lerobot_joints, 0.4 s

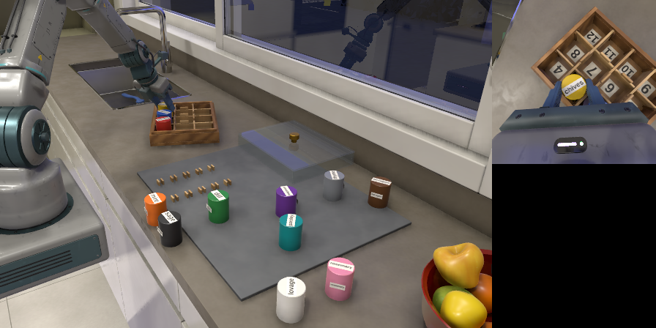R joints -55 43 -14 95 -6 15 28, 549 432 69, 45 20 -87, 41 -91 0, 45. Torso joints 613. Base. Camera 12 -847 563, 49 74 -46, 83 -56 0
{"j1.pos": -54.8, "j2.pos": 42.9, "j3.pos": -14.1, "j4.pos": 95.5, "j5.pos": -6.0, "j6.pos": 14.8, "j7.pos": 28.2, "grip.pos": 41, "t1.pos": 613.4, "forward.pos": 0.0, "left.pos": 0.0, "turn_left.pos": 0.0}

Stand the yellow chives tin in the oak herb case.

{"j1.pos": -54.9, "j2.pos": 43.4, "j3.pos": -14.1, "j4.pos": 95.3, "j5.pos": -5.9, "j6.pos": 14.4, "j7.pos": 28.3, "grip.pos": 32, "t1.pos": 613.4, "forward.pos": 0.0, "left.pos": 0.0, "turn_left.pos": 0.0}
